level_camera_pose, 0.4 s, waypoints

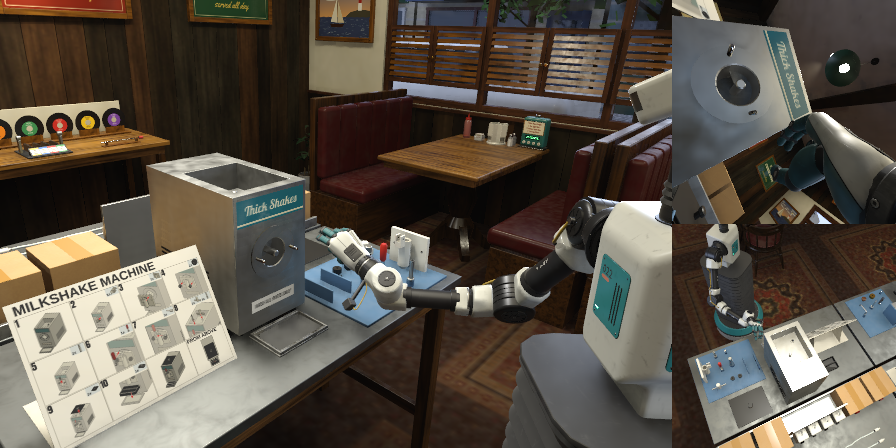R -9 540 1230, -43 20 88, -56 -82 -9, 30, tips 15 24 124, 24 69 125, 7 69 125, -10 41 65, -21 40 59. Base. Camera 759, 1 36 93, 100 -3 0
R498635558457520588444418491030t500500500i500500500m500500500r500500500l500500500 B500500500

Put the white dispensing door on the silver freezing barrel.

R526639587501547589435433536030t500499501
